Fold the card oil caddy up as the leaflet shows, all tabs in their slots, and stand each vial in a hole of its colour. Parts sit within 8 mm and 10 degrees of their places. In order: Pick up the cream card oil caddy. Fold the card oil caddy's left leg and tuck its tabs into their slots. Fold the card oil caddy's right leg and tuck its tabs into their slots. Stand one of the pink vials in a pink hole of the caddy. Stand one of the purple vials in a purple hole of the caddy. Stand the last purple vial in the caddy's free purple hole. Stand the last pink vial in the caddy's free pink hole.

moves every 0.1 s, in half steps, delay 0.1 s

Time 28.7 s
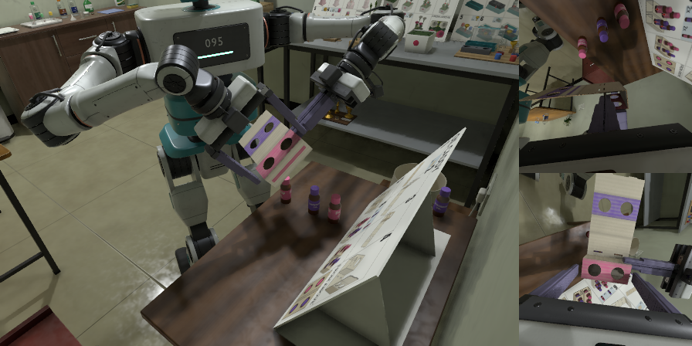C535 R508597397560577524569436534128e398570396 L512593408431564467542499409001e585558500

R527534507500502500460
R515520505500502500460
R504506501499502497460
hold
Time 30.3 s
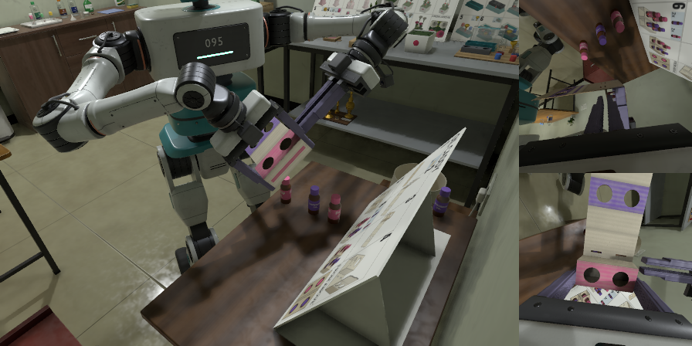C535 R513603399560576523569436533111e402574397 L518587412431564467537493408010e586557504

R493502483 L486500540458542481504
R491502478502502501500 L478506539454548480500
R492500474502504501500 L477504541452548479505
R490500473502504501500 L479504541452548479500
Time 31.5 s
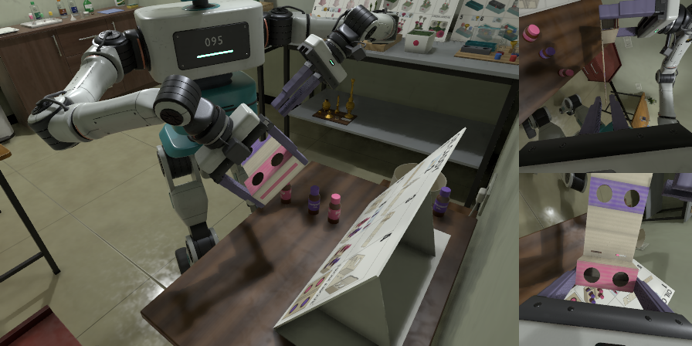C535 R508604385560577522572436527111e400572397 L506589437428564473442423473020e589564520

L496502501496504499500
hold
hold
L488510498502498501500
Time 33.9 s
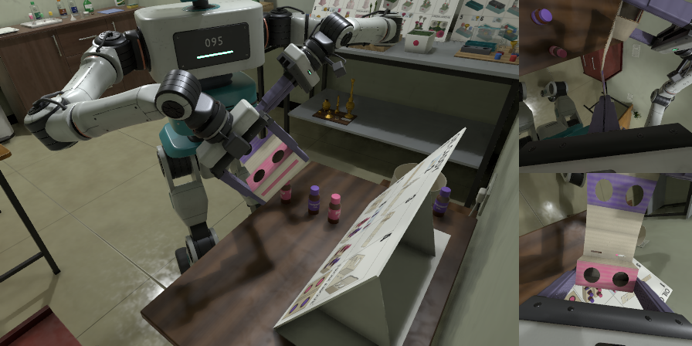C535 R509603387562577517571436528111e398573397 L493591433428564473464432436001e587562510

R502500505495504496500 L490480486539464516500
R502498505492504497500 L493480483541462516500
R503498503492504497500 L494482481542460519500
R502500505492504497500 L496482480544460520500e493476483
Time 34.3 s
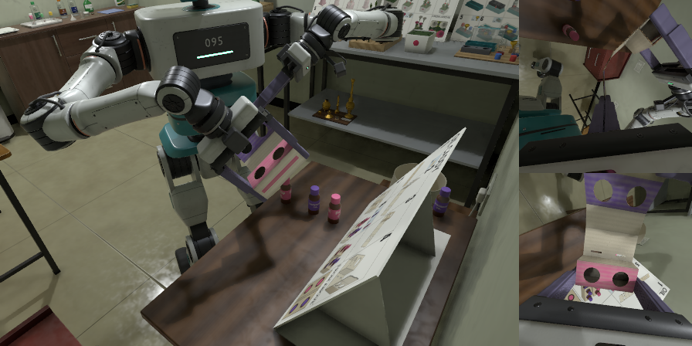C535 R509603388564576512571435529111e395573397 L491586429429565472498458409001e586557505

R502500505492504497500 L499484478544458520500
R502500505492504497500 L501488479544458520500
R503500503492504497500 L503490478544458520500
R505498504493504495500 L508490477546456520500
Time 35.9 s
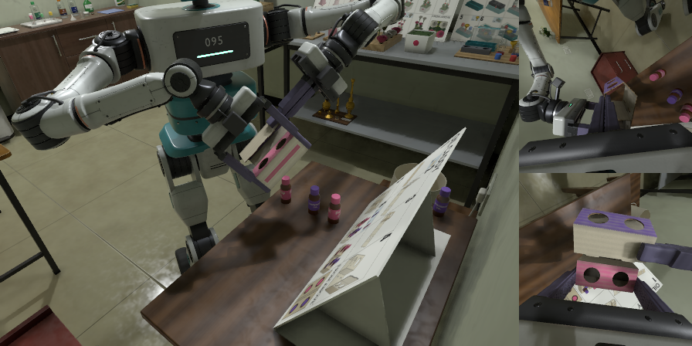C535 R511601393570571493569435532111e391572397 L503588413430564469558577528001e584546502

R502498507492504497500 L528520497560440529500
R502498507494504498500 L523516502556444528500
R502500505494504498500 L516512501553450525500
R501500504 L513508498551452524500
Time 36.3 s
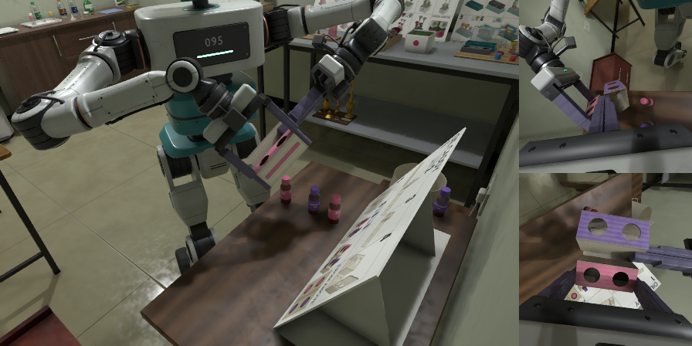C535 R511600395571570488569436533111e391573397 L508592413430564467520561577001e584543504

R501500504496502499500 L510504495549452523500
R501500503496502499500 L507500492533468516500
L506496489514484507500
R499500502498500499500 L503496491506494502500
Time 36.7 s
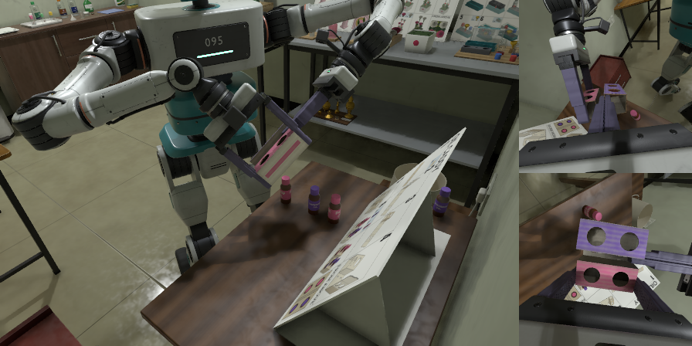C535 R512600396571569485569436533111e391573397 L510593412431564467488535593001e583540504

hold
R500502500
hold
hold
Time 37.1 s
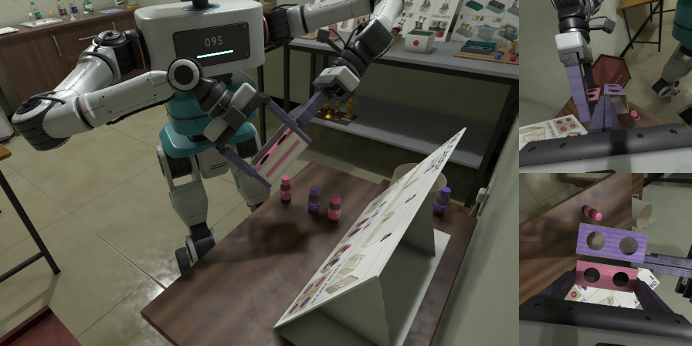C535 R512600396571568485569435533111e391573397 L511592411431564467487534593001e583540503

L503502499498500499500
L506504500496502499500
L506504500
L504504499
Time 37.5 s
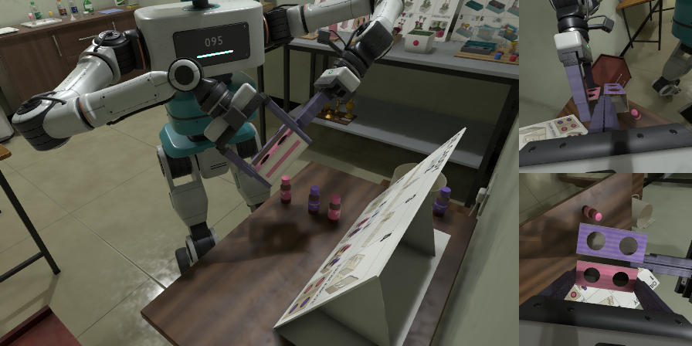C535 R512600396571568485569436534111e391573397 L511593411431564467488535593001e583540504

L507506498
L509508499
hold
hold
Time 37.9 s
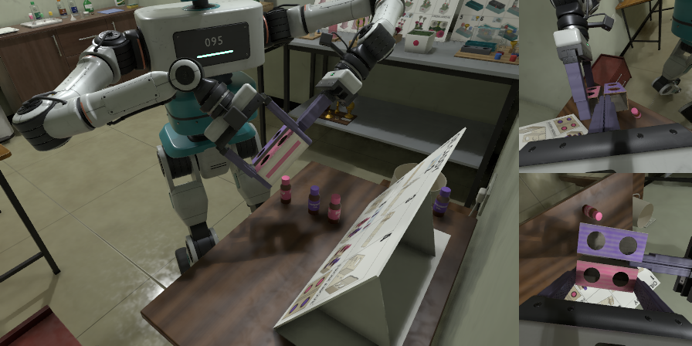C535 R512601396571569485569436534111e391573397 L512594411430564467488536593001e583541504

hold
L499496502
L496492501
L495494502
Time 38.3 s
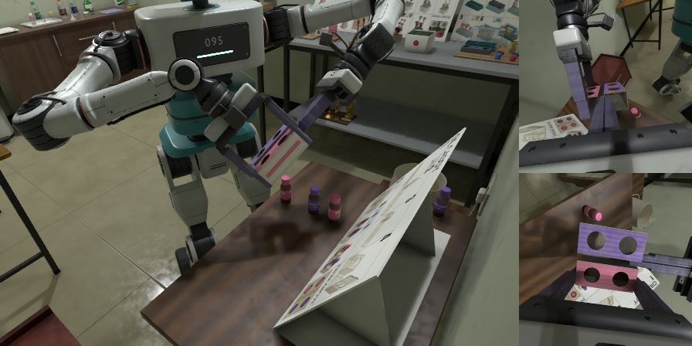C535 R512600396571568485569436534111e391573397 L512594411431564467488535593001e583541504

hold
L502500501
L504502501
L506504500
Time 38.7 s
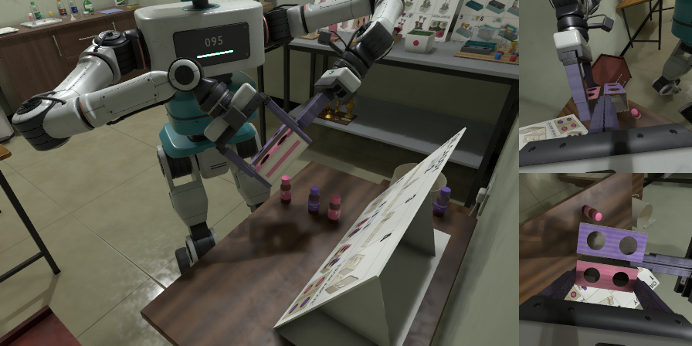C535 R512600396571568485569436534111e391573397 L511593411431564467488536593001e583540504

L506506500
L506504500
hold
L502500501
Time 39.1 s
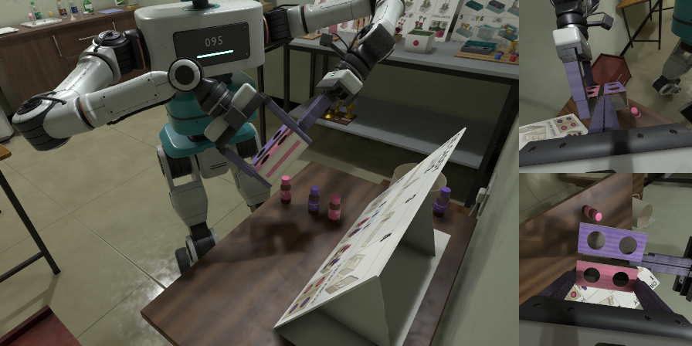C535 R512600396571568485569436534111e391573397 L512594411431564467488536593001e583541504

hold
hold
L502500501
L503500499
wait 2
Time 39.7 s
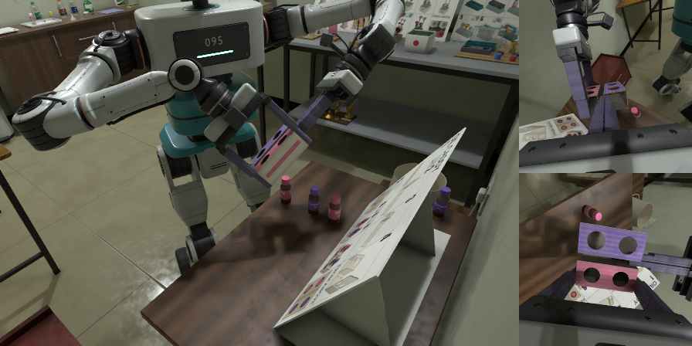C535 R512600396571568485569436534111e391573397 L512594411431564467488535593001e583541504

hold
L502502501500500500514
L502502501500500500507
hold
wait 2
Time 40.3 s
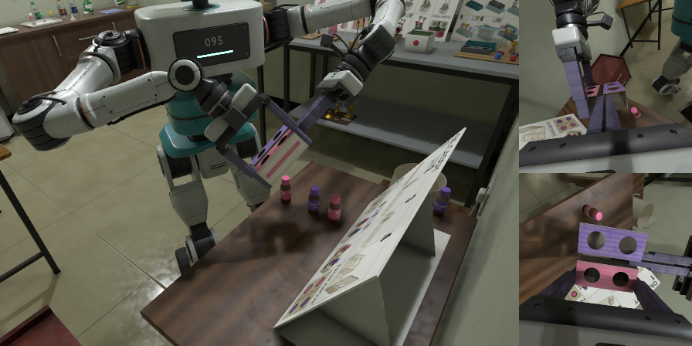C535 R512600395571568484569436533111e391573397 L512595411430564468489535593014e583541504

hold
hold
L500498500
L505492504
L516482510
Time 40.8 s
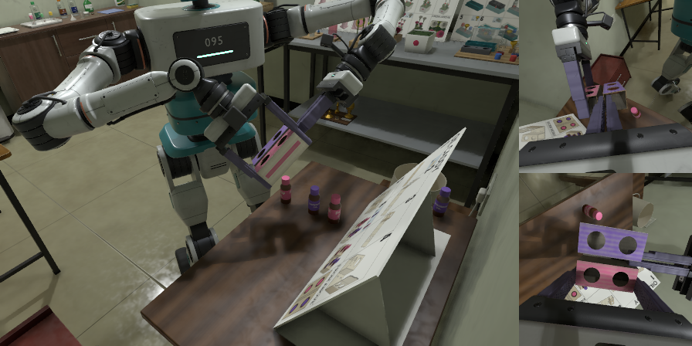C535 R512600395571568484569436533111e391573397 L512594411430564467489535593006e583541504

L531470515499502497500
L550458520495504496500
L545468518483514488504
L525496507466528476500
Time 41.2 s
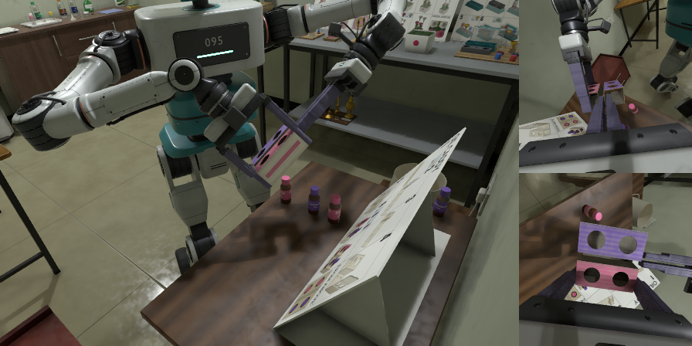C535 R512600396571568485569436534111e391573397 L519589414431565467491537592006e585541509

R499504496497488503500 L510514495455540465506e500500500
R495514490489468509500 L506520494454544463500
R491522484483454513500 L508518494454544461500
R489526482480450514500 L510518495454546461500
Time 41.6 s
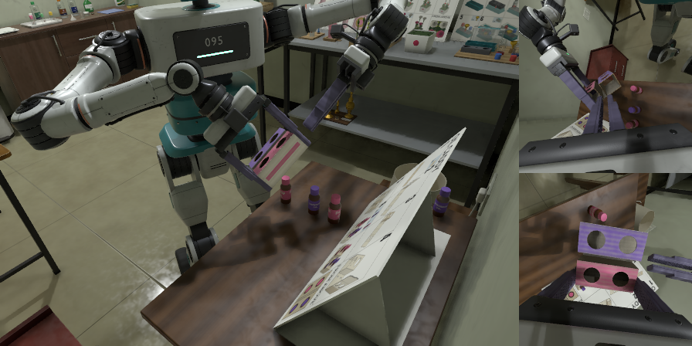C535 R511602395570570490566440544111e391572397 L523590414437569465526561575012e585541511

R489526483480448514500 L508518494456546462505
R487526483480448516500 L509518493457546460500
R488526481480448516500 L510520495459548458503
R488526481480448516500 L510518495461550459500
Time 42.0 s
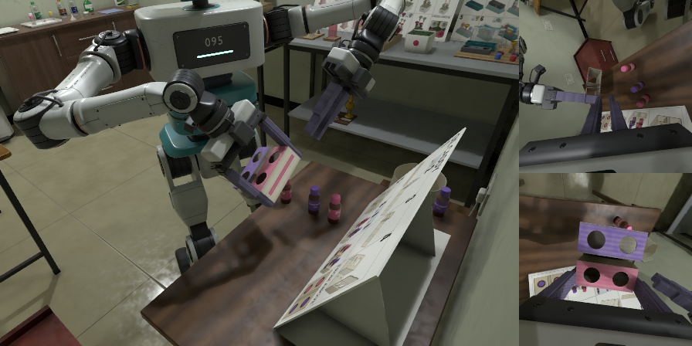C535 R508608391563578506549455575111e394572397 L525594413446574460566566535017e586543511

R486526480480446516500 L508518494463550460503e499502496
R486526478478446516500 L508518494464550458500e499496497
R486526478478448516500 L510518495466550457503
R484526478480448516500 L510518495468552457500
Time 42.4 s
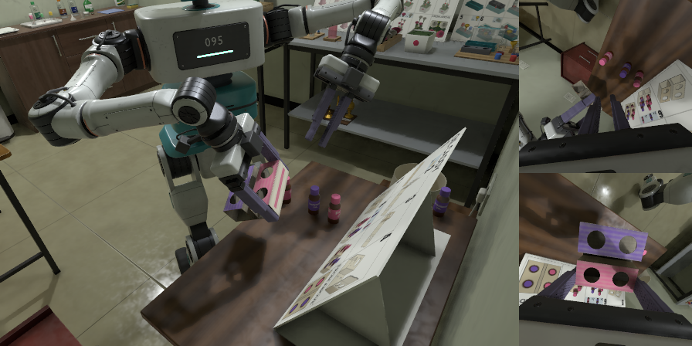C535 R506614386548586516517473595111e402570396 L527598411455578457589544487023e586544510

R485526476480448516500 L510518495469552455503
R486526474478448516500 L510518495471552456500
R484526473478448516500 L508516494473554455503
R484526473480448516500 L508518494476554454500
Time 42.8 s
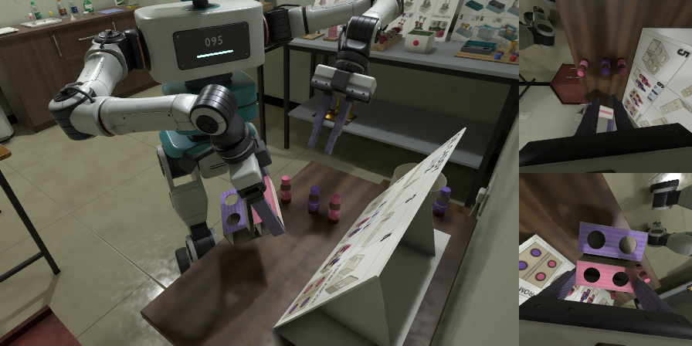C535 R502619381530594518480488597111e413567397 L529602410464581454583506445029e586545509

R486524474480448516500 L508518494478554454503e497496490
R486524472480448516500 L510518495480554455500e496492492
R486524472480448514500 L510516495480556453503
R486524472480448514500 L510516495483556452500
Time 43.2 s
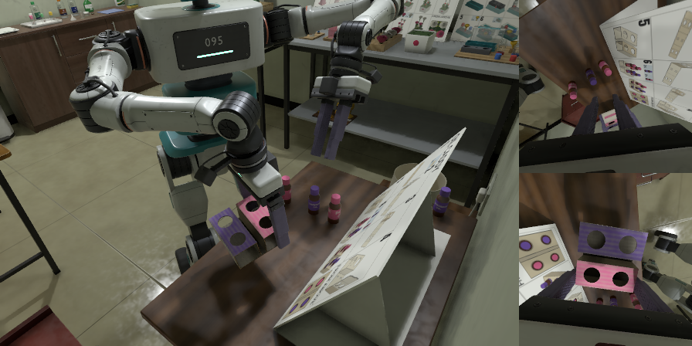C535 R499625375512599512444497582111e423565398 L531606409474584452549469419035e585544507

R489532477483458513500 L510516495485556452500
R494546487489478507500 L510518495487556453500
R498542495 L510518495487556453504e494490487
R501520498500498500500 L510518495489556452500
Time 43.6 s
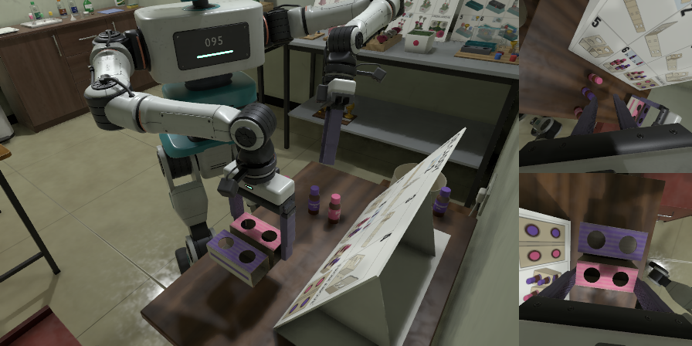C535 R496633370501600502422499562111e427566400 L533610408484586451495449414038e584544504

R500504500 L510514497492556451500
L510516497494556451500
L510516495496556452500
L510516495498556451500
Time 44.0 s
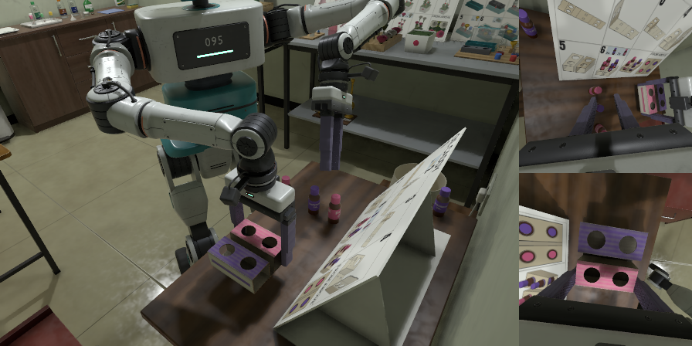C535 R496635370501600502421499562111e427567400 L536614407496586449436458435042e582542500

L508516494501556449500e487482476
L510516497502556450500e484480478
L508520496502548458500e488488481
L505526498502532471500
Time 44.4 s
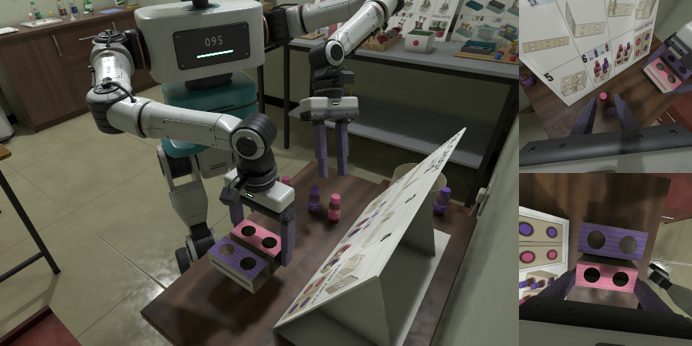C535 R496636370501600502421499562111e427567400 L538617406505586449407485466042e580539496

L503524499501518484500
L503512499500508494500
hold
hold
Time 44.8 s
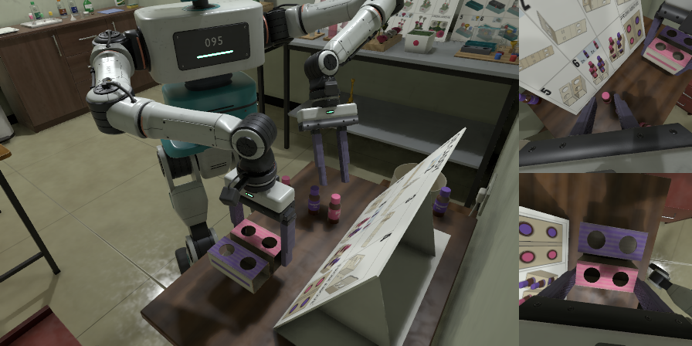C535 R496635370501600502421499562111e427567400 L538621405509585448402500483042e579539494

hold
R500518500 L500512494500498500500
R501534498 L501526485
R499542497 L502532482
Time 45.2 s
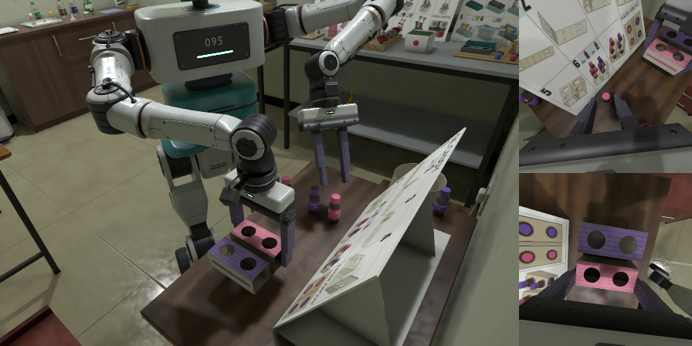C535 R496638370501600502421499562111e428569400 L538623404509585448402500482042e579540492

R499540497 L504530482
R500532500 L503526486
R502520501499498497517 L501520490500498500460
R500510500 L500510494500500500460
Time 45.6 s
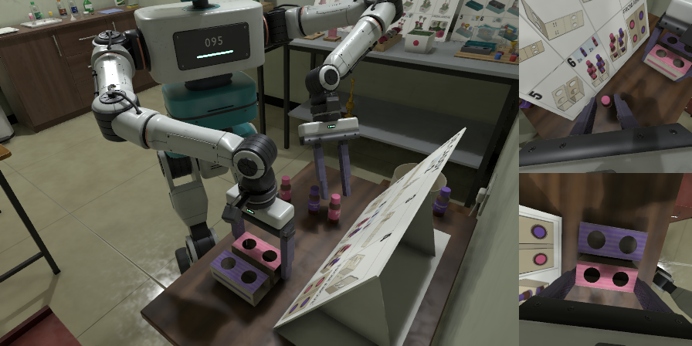C535 R496646370501600502421500561111e428572401 L539629401510585448402500481042e578544488

R498504499500500500500 L501502498500500500460
L502500501500500500462
hold
hold
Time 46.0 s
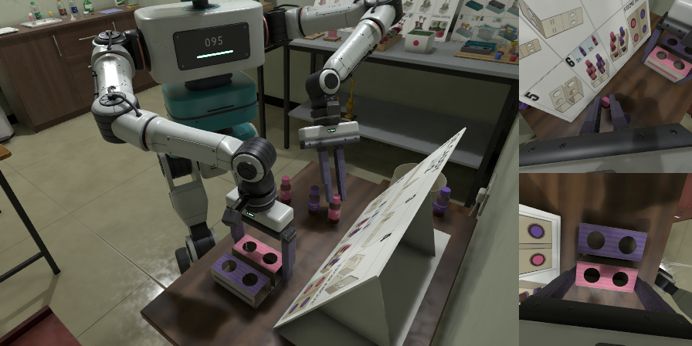C535 R496647370501600502421500561128e428572401 L539630400510585448402500481020e578544488

R500494500 L500496500
R502468501 L500468500
R501436503 L497438497
R496414501 L481424483500502500500
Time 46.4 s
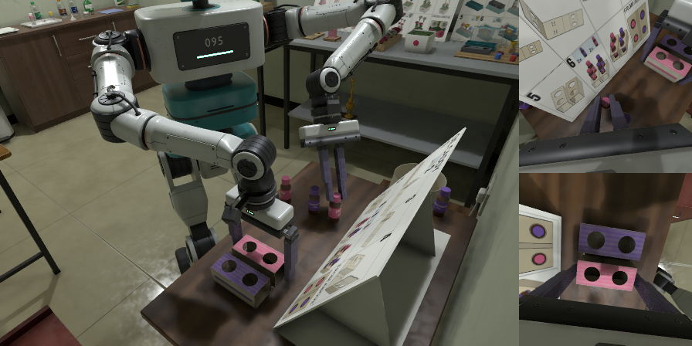C535 R496642370501600502421500561128e427569400 L539626400510585448402500481019e578541490

R486410497 L463428462
R455420489 L437454438e448470435
R422432481 L419482421e429484412
R400444476 L411494414
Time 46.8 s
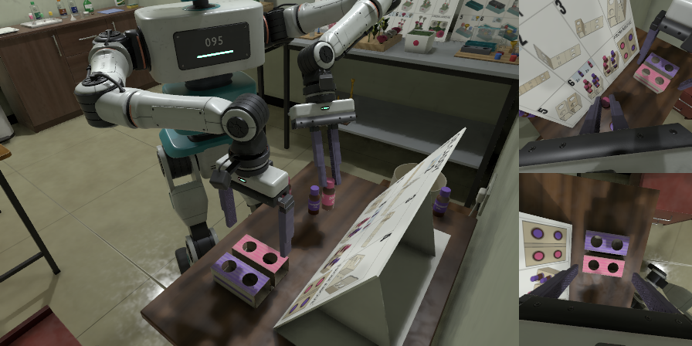C535 R492625369502600501421500561128e422562398 L531613392509585448402500482019e571535483

R394450476 L412494412
R392452475 L414494413
R392454475 L414496417
R392454475 L432508434
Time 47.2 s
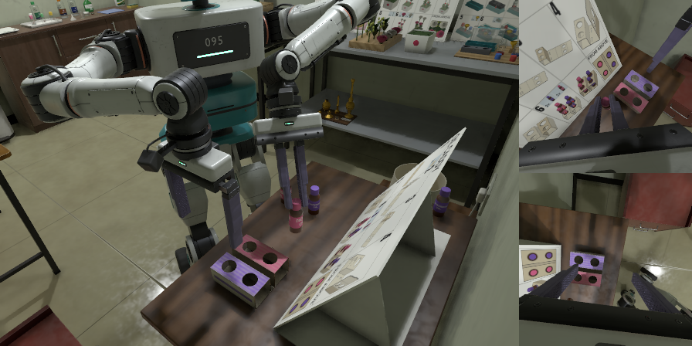C535 R469613364502600501421501561128e401557396 L511612373509585449402500482019e552537463

R395452474 L456518455
R400456476 L481514476
R414462481 L496506492
R451478489
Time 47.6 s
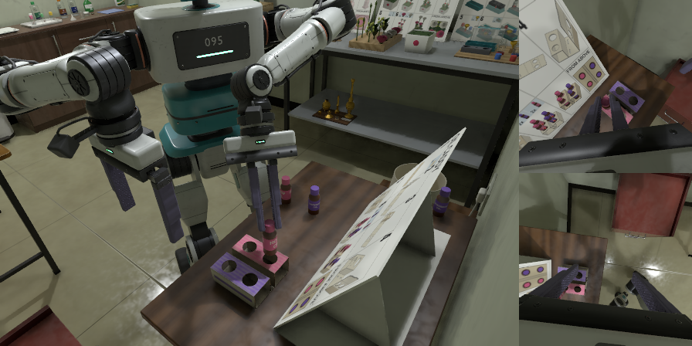C535 R445603358502600502421501561128e384554398 L500615363509585448402500482019e540542455

R484494497 L502500501
hold
hold
L501514498
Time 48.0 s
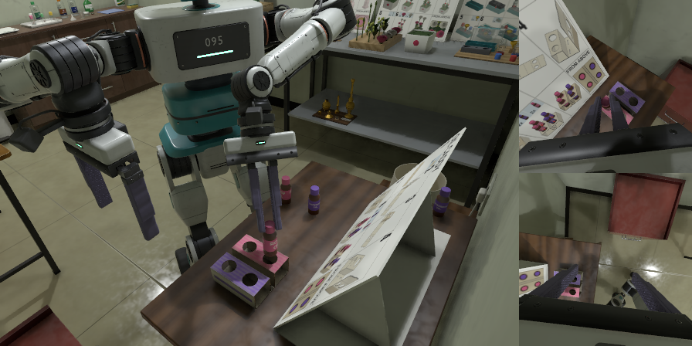C535 R439600357502600502421500561128e380553399 L500615363509585448402500482019e540542455

L499530497498498499500
L499542497
L498548499500500500500
L500550500
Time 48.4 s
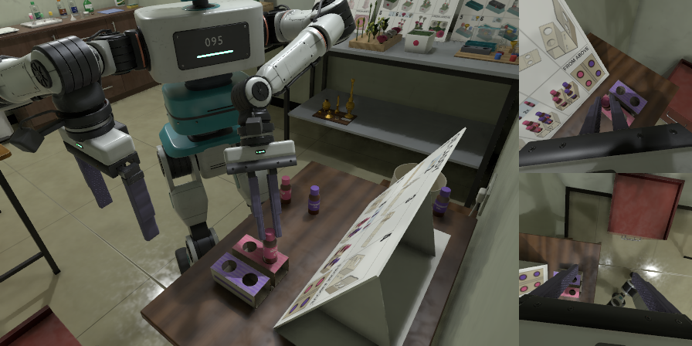C535 R439600357501600502421500561128e380553399 L500620362510585447402500482019e539545454

L500546500500500500523
L499526502
hold
hold
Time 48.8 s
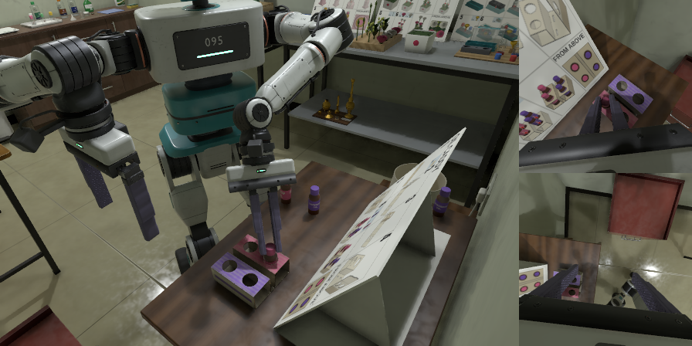C535 R439600357501600502421500561128e380553399 L500630362510585448402500482019e539549453

hold
hold
R505500504500498500491 L499496502
R528506518496488499500 L497476514
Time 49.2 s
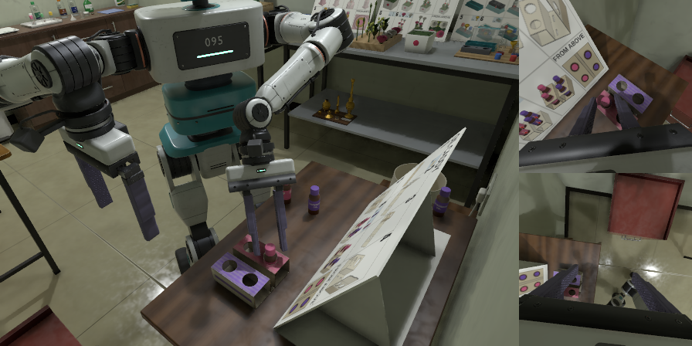C535 R439600357501600502421500561128e380553399 L500629362510585448402500482042e539549453

R554512534492476497477 L498456529
R577516548491466495500 L518450544500496500500
R590518559489460494463 L542456555498492499500e548450538
R597520563487458494500e534502493 L571472558496488499500e560458546
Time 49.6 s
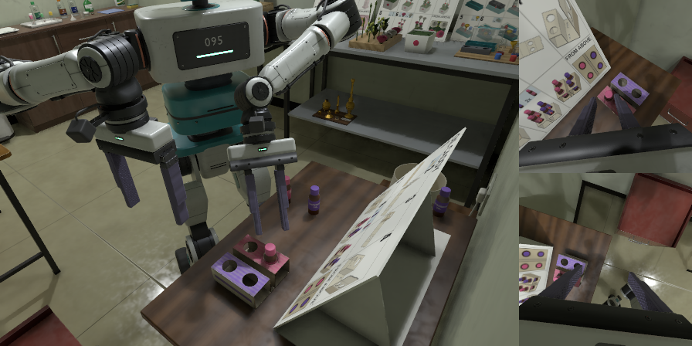C535 R455604367505600495408506540091e385555398 L504619372512584447402500479042e546540459

R599520564487456494487 L594490560496484499500e566470553
R597520563487456495500 L602498559497482497500e568484555
R597520563486456497486 L602498559497482497500e564488558
R597520561486456497500 L602498561497482497500e561488563
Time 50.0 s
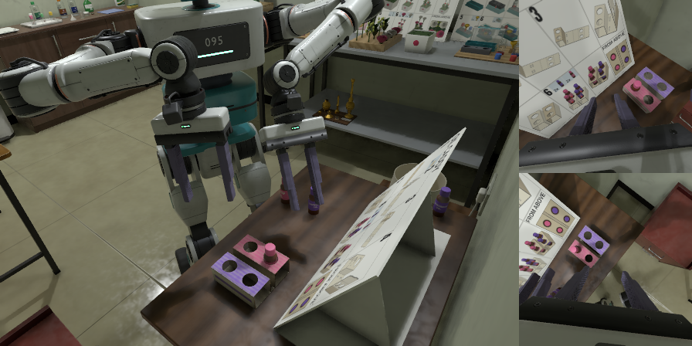C535 R474607379510599488401511510068e392555396 L523618383518582446405500468042e558536468

R597520563486458497490 L602498561495482496500
R597520563485458499500 L602496561495482496500
R597520563484458499492 L600496560497482497500
R597520563483458500500 L600498560497482497500
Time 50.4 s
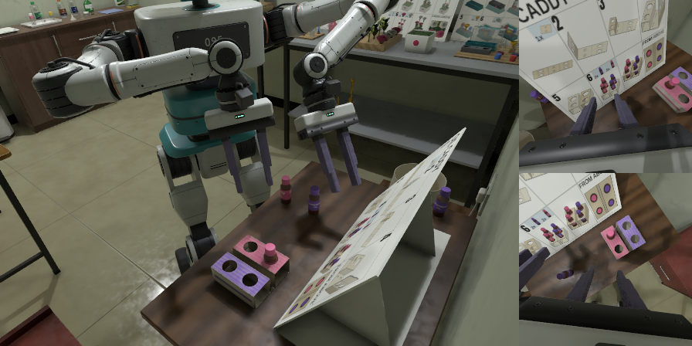C535 R496612393516597481404511476046e409556396 L546617396527579446410501456042e571534483

R595520562483458500497 L600498560495482496500
R597518561481458500500 L602496561494482498500e544528587
R592520559482460502500 L602496559496482499500e539534590
R571524546487470502500 L604500547497482497500e529536580
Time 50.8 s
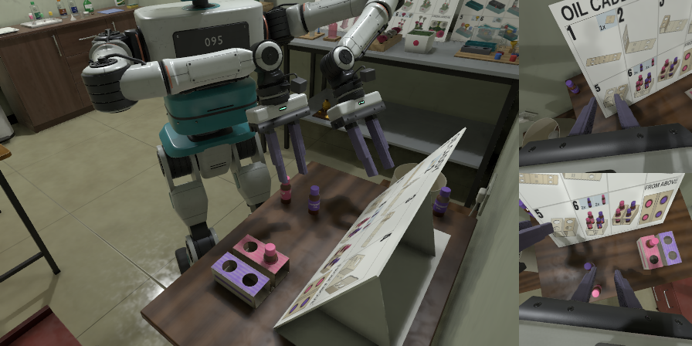C535 R517616407522594474416504445043e429556400 L568616410536577447417500444042e582538502

R543528528491480501500 L608502529497484497500e520538564
R521518512 L607506497497490497500
R505506504499498497500 L601514471499494497500
L572526470
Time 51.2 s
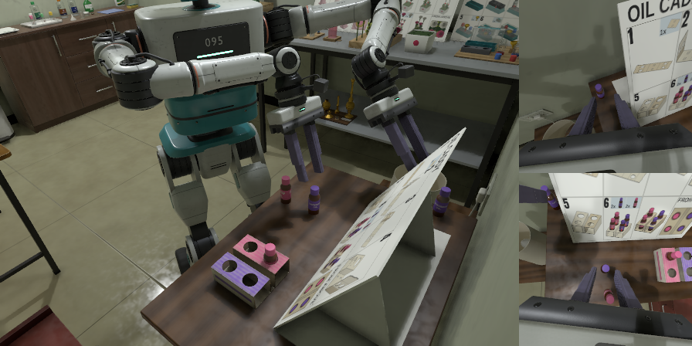C535 R526621413524593471424500435043e439558405 L595618412542575449423500436042e587546516

L539532480
L516522491498498499500
L503508497
R500500500
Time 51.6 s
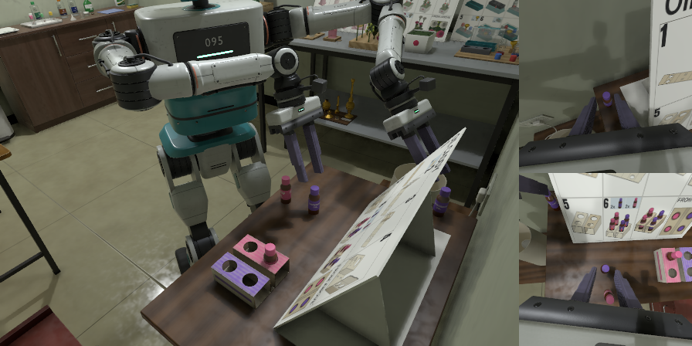C535 R526621413525592471424500435043e439558405 L600622409543574449424500435042e587548513

hold
R501504498
R505522493
R511542487
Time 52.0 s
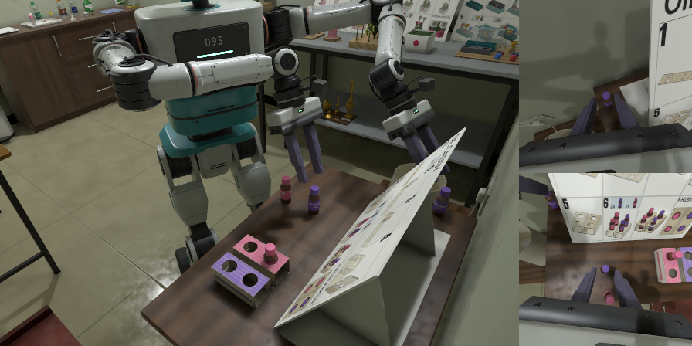C535 R526622412525592471424500435043e439558405 L600622409543574449424500435042e587548513

R511546487
R508536488500500500460
R505520493500500500460
R503506499500500500460
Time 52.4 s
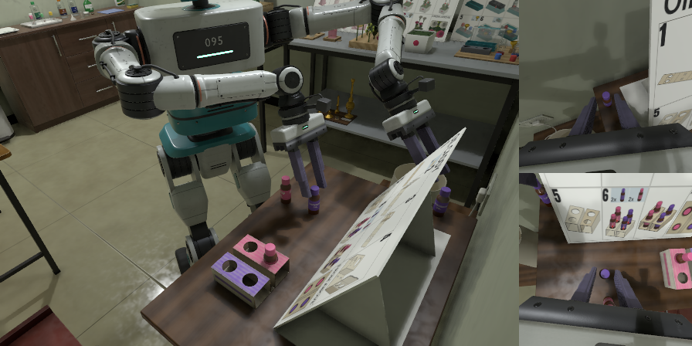C535 R528631409524593471424500435043e440562406 L600622409543574449424500435042e587548513

hold
R500498500500500500460
hold
R500494500
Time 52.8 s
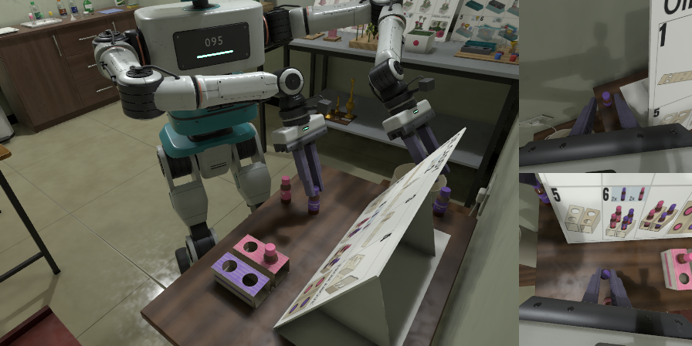C535 R528631409524593471424500435020e441563406 L600622409543574449424500435042e587548513

R500466500
R499436502
R499416502
R497410497
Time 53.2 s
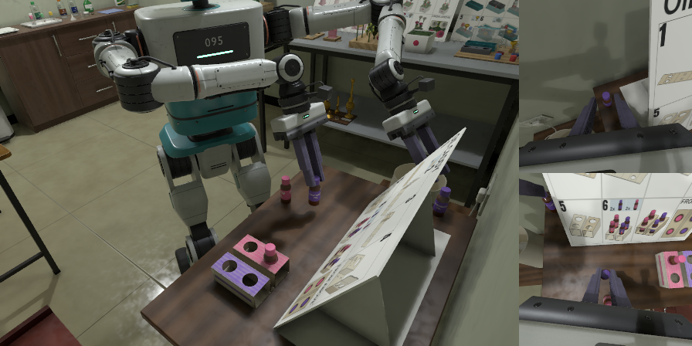C535 R528619410525593471424500435020e440556406 L600622409543574449424500435042e587548513

R485416476500506500500
R470432452500512500500
R452460424502520501500
R440484405502524501500
